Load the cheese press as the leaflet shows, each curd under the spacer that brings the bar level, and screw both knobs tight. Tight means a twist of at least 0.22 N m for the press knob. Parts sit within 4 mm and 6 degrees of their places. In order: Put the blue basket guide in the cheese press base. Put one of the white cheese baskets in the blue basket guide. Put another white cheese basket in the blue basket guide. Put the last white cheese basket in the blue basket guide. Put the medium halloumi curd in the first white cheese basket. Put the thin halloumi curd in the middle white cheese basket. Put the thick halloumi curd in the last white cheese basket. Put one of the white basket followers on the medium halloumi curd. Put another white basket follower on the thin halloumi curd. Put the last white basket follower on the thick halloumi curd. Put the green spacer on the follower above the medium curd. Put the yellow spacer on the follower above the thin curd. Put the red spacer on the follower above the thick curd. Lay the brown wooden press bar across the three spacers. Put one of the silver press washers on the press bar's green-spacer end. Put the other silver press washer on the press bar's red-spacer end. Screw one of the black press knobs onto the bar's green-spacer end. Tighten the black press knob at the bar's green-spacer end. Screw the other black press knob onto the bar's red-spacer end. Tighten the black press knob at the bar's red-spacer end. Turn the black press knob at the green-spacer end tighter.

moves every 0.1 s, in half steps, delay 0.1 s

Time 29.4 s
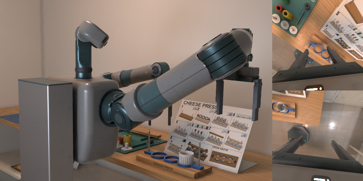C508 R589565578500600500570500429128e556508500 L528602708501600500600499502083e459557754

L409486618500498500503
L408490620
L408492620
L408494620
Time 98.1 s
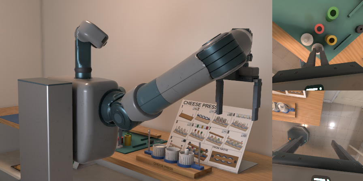C508 R589565578500600500570500429128e556508500 L477638745500600500599500512017e394583761

L511402486
L526386473
L541380457
L557388442
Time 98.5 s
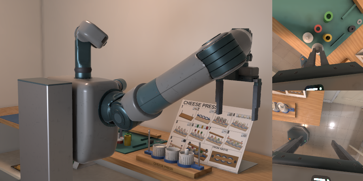C508 R589565578500600500570500429128e556508500 L479625743500600500599500512017e398578762

L569400430
L579412420
L587424414
L592434408
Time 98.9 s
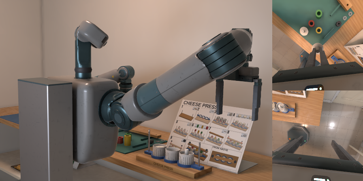C508 R589565578500600500570500429128e556508500 L489608733500600500599500512017e417571764

L596446407
L599454404
L600464402
L600472400
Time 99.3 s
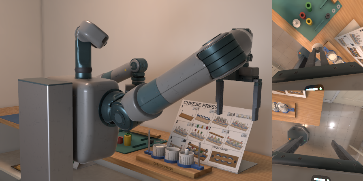C508 R589565578500600500570500429128e556508500 L505598718499600500599501512017e441565761

L600484400
L602492400
L602504400
L600520402
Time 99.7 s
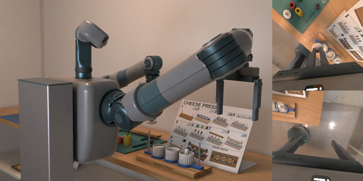C508 R589565578500600500570500429128e556508500 L522595702499600500599501512017e463561752

L594538407
L584560417
L566580434
L544588456
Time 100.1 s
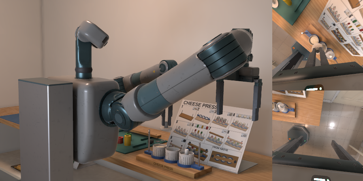C508 R589565578500600500570500429128e556508500 L538600686499600500599501512017e480562740

L521582476
L508562491
L500538498
L498518500
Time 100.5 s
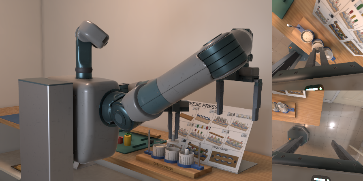C508 R589565578500600500570500429128e556508500 L544613680499600500599501512017e485570736

hold
L496502499
hold
hold
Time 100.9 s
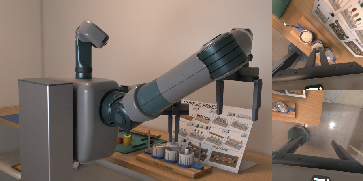C508 R589565578500600500570500429128e556508500 L544616680500600500599500512017e484571736

hold
L496506499
L496520499
L496534499
L496544499
